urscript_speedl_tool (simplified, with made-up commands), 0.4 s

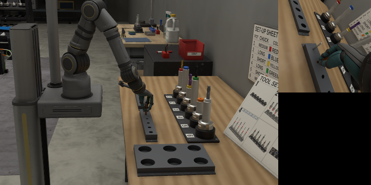R 42 558 1505, 0 100 0, 80 0 60, 0, tips 13 32 104, 20 43 106, 6 45 106. Base. Camera 616, 1 30 95, 100 -2 0

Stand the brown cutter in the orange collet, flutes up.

speedl(in_tool([0.001, 0.000, -0.070, 0.00, 0.00, 0.00]), a=5)
rq_move(255)
set_thumb([0.000, 0.000, 0.000])
set_index([0.000, 0.000, 0.000])
set_middle([0.000, 0.000, 0.000])
set_base([0.000, 0.000, 0.000])
